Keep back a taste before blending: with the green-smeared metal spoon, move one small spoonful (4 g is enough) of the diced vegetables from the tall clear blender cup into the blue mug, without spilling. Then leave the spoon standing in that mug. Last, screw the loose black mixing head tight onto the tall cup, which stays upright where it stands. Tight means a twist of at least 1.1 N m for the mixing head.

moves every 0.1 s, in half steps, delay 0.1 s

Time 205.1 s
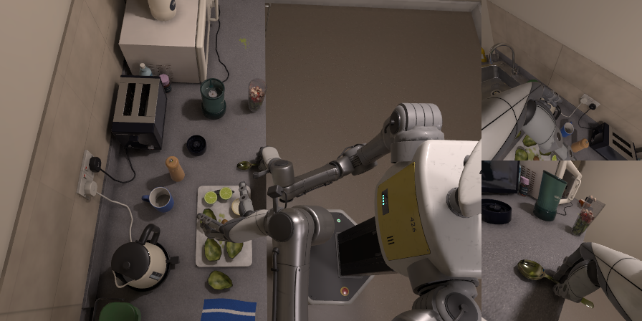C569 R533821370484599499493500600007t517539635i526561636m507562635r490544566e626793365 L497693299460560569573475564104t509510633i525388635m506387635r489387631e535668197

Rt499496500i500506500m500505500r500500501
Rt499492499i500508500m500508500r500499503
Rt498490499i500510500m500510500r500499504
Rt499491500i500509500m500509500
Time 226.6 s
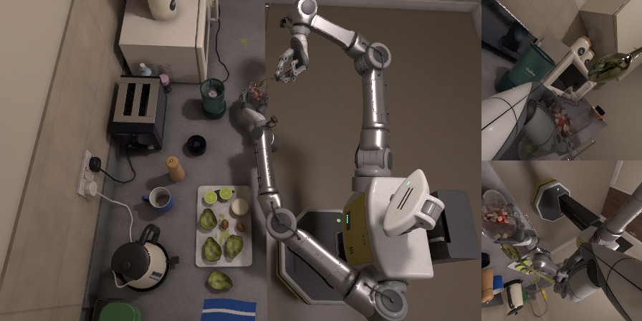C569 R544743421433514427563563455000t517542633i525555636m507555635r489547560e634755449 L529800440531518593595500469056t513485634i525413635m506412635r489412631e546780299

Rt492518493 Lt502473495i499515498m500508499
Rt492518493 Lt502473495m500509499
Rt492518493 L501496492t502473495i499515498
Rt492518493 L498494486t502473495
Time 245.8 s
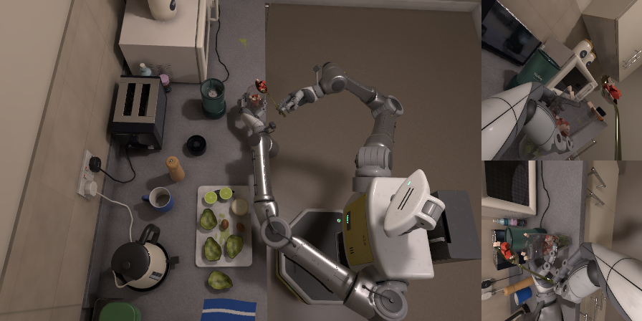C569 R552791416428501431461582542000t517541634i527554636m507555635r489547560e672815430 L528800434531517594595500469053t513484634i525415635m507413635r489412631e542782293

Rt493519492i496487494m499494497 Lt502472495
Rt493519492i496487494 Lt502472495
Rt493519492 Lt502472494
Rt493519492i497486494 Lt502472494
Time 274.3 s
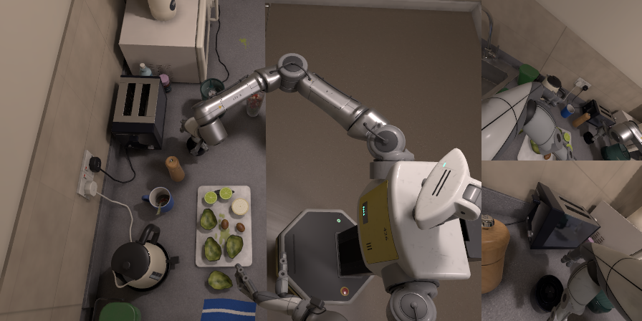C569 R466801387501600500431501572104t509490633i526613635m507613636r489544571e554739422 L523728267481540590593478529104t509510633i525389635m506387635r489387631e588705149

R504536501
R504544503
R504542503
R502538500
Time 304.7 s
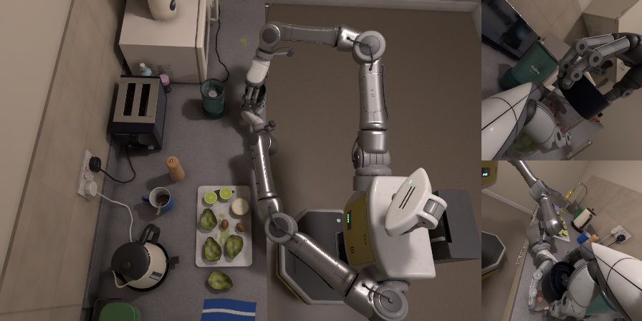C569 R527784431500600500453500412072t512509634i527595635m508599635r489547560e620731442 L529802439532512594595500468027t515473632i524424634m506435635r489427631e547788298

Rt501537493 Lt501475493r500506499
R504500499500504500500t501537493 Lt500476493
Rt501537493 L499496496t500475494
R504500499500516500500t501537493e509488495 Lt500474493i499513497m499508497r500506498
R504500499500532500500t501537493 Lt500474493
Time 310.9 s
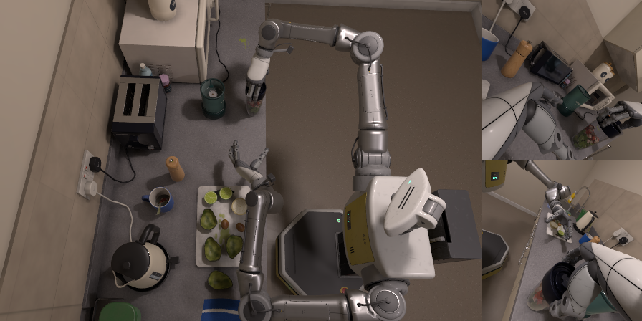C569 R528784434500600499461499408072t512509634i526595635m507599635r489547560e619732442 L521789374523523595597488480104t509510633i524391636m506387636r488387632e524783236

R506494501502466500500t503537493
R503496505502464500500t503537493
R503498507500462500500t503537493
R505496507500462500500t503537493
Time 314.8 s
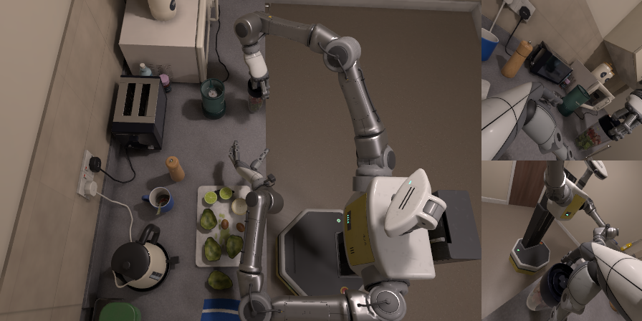C569 R529780439500600499538499408104t509490633i526613635m507613635r489543571e593721428 L521789374523523595597489479104t509510633i524391636m506387636r488387632e524783236

R511442498497500504500
R521444497494500511500
R535446499489500520500
R548450502483500528500
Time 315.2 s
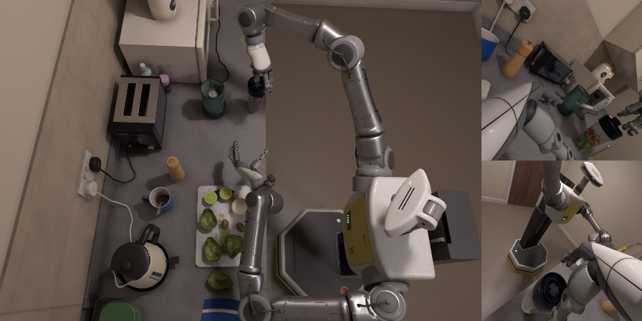C569 R531769439496600497538499408104t509490633i526613635m507613635r489543571e597718428 L521789374523523595597488479104t509510633i524391636m506387636r488387632e524783236

R554454503481500531500
R555460501481500531500
R547466497483498528500
R535476495487498520500
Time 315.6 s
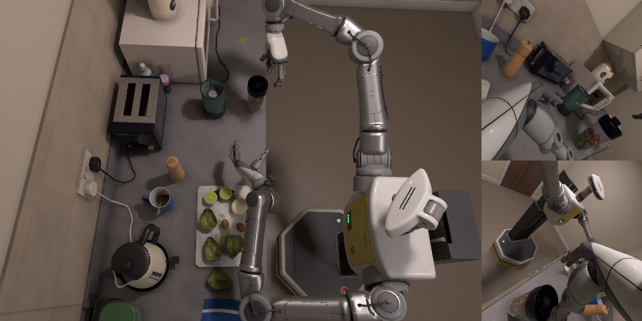C569 R540759439473595486539497408104t509490633i526613635m507613635r489543571e617728440 L521789374523523595597489479104t509510633i524391636m506387636r488387632e524783236

R523484496492500511500
R515492494495500505500
hold
hold
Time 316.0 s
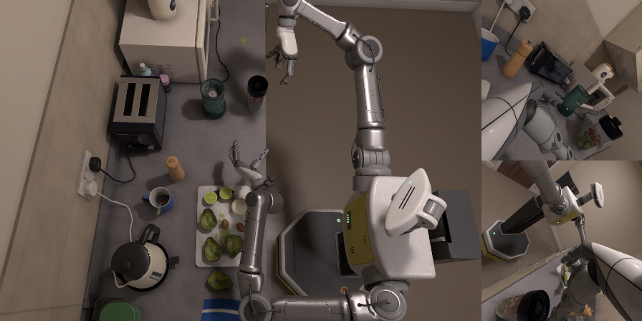C569 R544755439463591480539496408104t509490633i526613635m507613635r489543571e621744447 L521789374523523595597488480104t509510633i524391636m506387636r488387632e524783236

hold
L502498498
hold
hold
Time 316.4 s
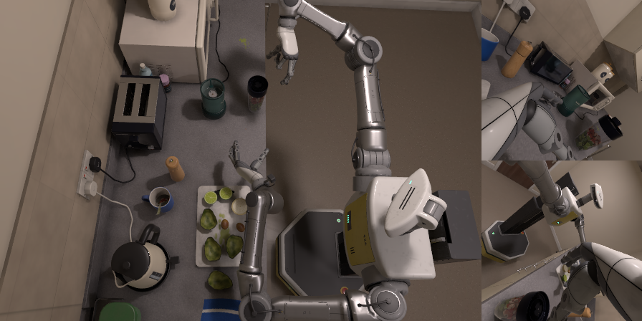C569 R544755439463591479540495408104t509490633i526613635m507613635r489543571e621744447 L521789374523523595597488480104t509510633i524391636m506387636r488387632e524783236

hold
hold
hold
hold
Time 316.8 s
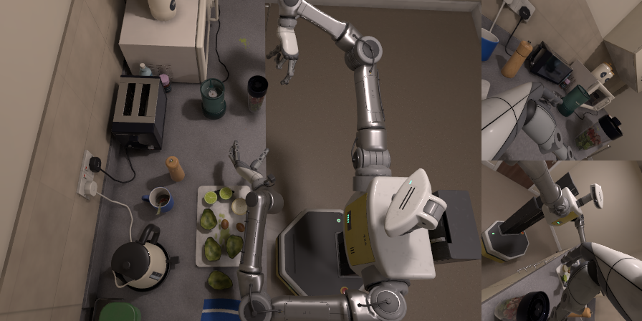C569 R544755439463591479540495408104t509490633i526613635m507613635r489543571e621744447 L521789374523523595597489479104t509510633i524391636m506387636r488387632e524783236

hold
hold
hold
hold
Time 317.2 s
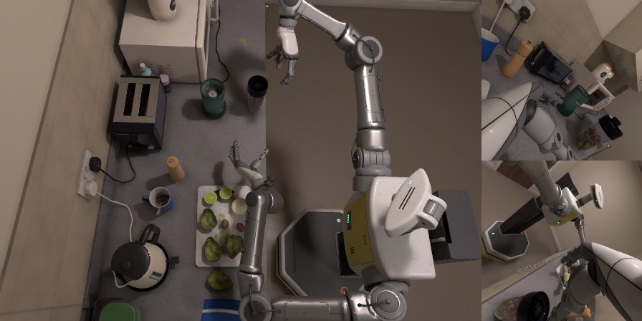C569 R544755439463591479540495408104t509490633i526613635m507613635r489543571e621744447 L521789374523523595597489479104t509510633i524391636m506387636r488387632e524783236

done
